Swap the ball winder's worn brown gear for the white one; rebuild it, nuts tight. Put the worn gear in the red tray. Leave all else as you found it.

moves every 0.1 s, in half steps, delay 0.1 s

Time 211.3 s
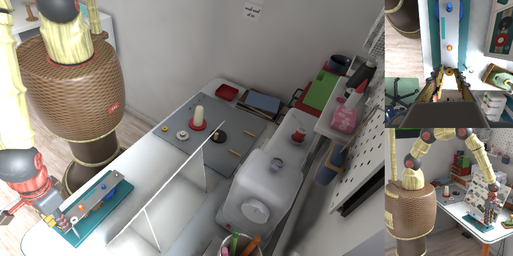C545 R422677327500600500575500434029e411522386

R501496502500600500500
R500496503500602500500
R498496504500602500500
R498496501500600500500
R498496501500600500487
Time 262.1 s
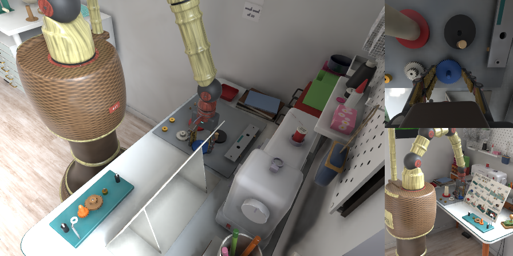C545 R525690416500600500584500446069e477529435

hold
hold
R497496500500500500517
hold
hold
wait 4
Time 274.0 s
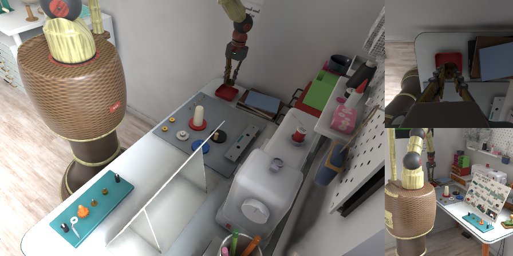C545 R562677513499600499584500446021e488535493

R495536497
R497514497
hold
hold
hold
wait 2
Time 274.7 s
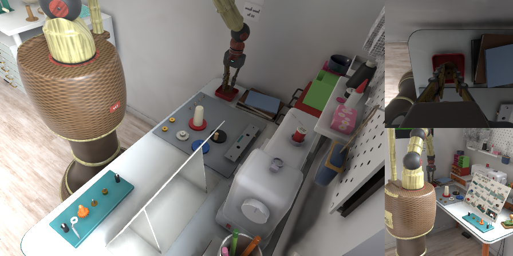C545 R562682513500600500584500446021e490538493

R496496498
hold
R496494498
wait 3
R499498498
R499502498
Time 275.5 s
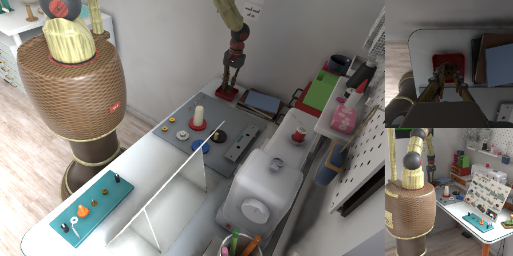C545 R562682513500600500584500446021e490538493

R497504500
R496506498
R496508498
R497508500
R497506500
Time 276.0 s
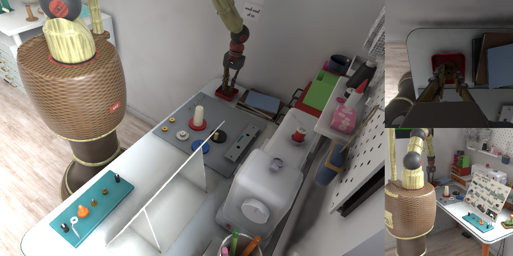C545 R562685513500600500584500446021e491540493

R497506500
R497508500
R497508500
R497504500
R496502498
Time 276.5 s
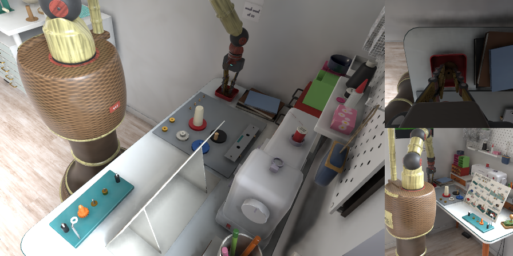C545 R562688513500600500584500446021e491542494

R497502497
R499502498
R497496500
hold
hold
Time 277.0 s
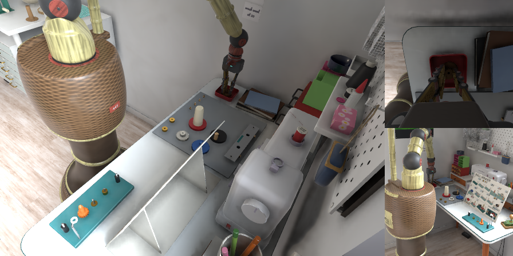C545 R562688513500600500584500446021e491543494

hold
hold
hold
R497496500500500500517
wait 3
R499496498
hold
hold
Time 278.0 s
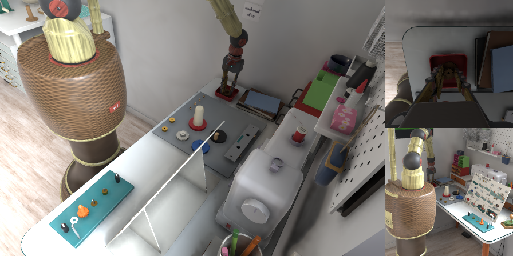C545 R562688513500600500584500446038e491543494

hold
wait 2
R497478500
R497458500
R497430500
R493414495500500500530
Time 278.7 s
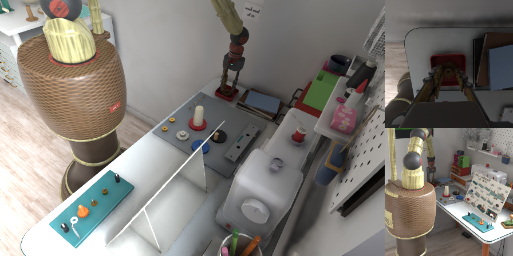C545 R562683513500600500584500446038e489537493

R482408476
R465420449
R450448424
R440476412
R436490408500500503500
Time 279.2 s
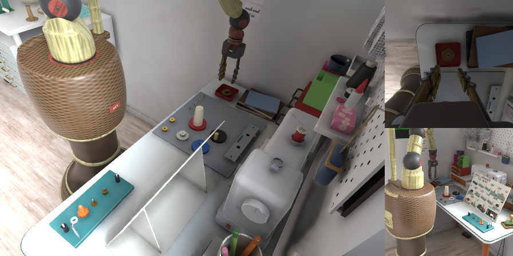C545 R554664500501600500584499446056e480519484

R436488408
R436488408
R435488406
R435488406
R436488408
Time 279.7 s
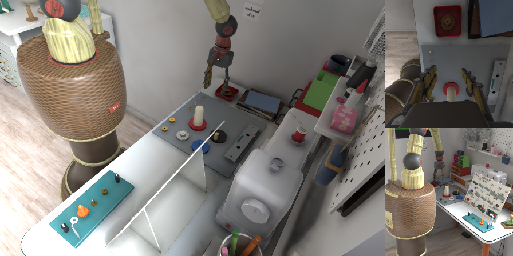C545 R537662475500600501584500446068e470510470

R436490408
R436488405
R436488405
R435488406
R436490408
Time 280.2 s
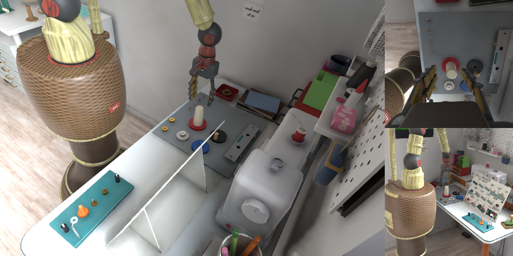C545 R519660450500600501584500446068e461503457

R438498411
R448532426
R465566446
R481584471
R492582491
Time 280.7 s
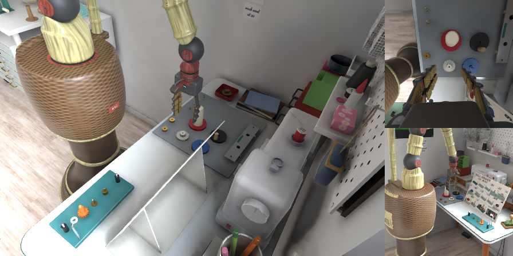C545 R506669431500600501584501446068e462509446

R497562500
R496538501
R497514500
R497502500
hold
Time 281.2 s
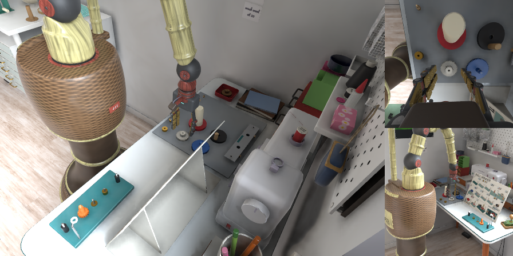C545 R506681431499600500584500446068e467516444

hold
hold
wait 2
R498498501
hold
hold
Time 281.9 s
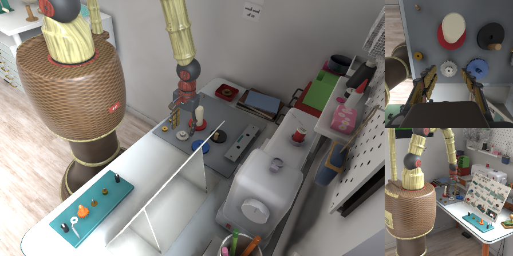C545 R506682431500600500584500446068e467516444

R499496498
R497500497
R496514495
R493528495
R495532497
R496528498
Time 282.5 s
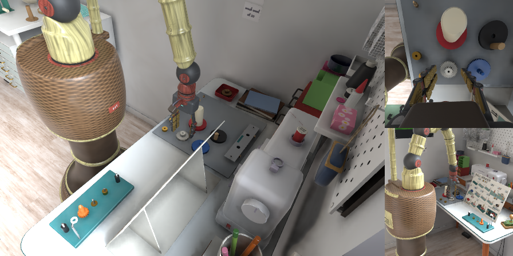C545 R506686430499600500584500446068e470520443

R497514500
hold
hold
R497498500500500500474
hold
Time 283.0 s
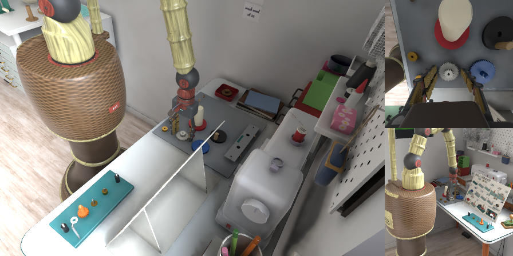C545 R506689430500600500584500446068e471522442

hold
R499496498
hold
hold
hold
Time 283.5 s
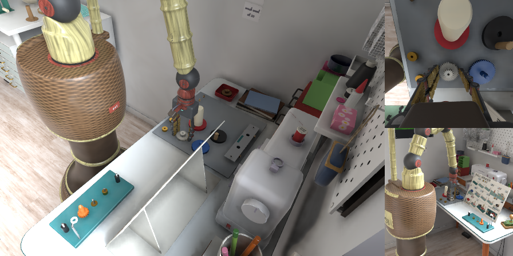C545 R506689430499600500584501446052e471522442

hold
hold
hold
hold
hold
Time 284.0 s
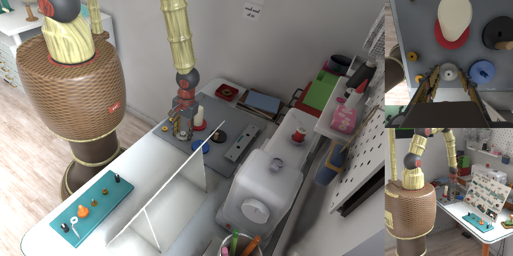C545 R506689430499600500584501446051e471522442

R496480498
R493462495
R481446477
R461444457500500500500
R445458437
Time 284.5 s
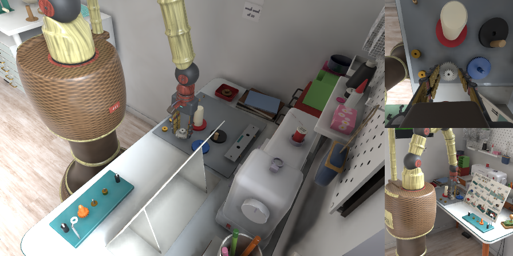C545 R504681427500600500584500446051e464514441

R433476423
R428486417498498501500
R427486415
R427486415
R427486415
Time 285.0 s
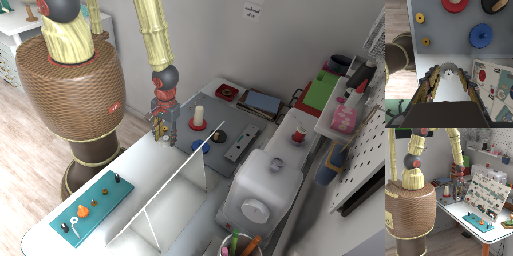C545 R486675406501600500585500447051e451509427

R425486417
R425484417
R427484415498498501500
R430486416
R428486417
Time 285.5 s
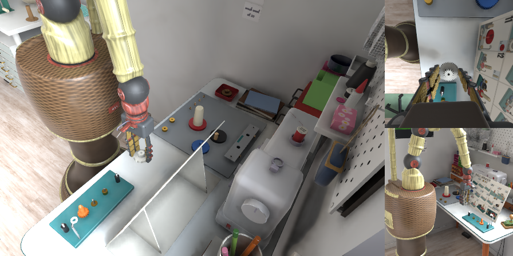C545 R466672384501600501585499447051e437507415

R428486417
R428484417
R428486417498498504500
R428488417
R432496421
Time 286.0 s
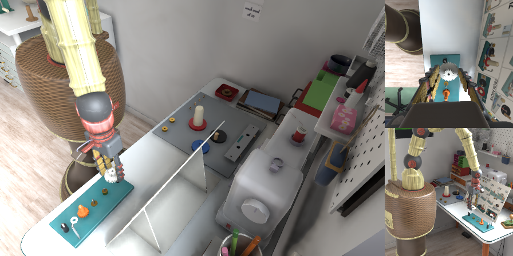C545 R447669361500600501586500448051e424508404

R446520438
R464544460
R483546480
R496534495
R500516503
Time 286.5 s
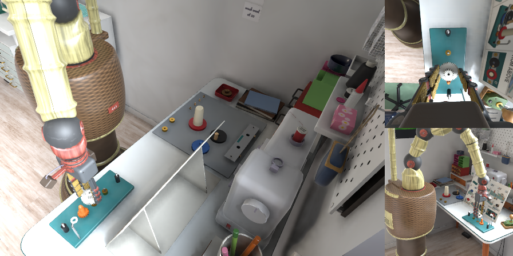C545 R437677348500600501586501448051e421516395

hold
hold
hold
hold
hold
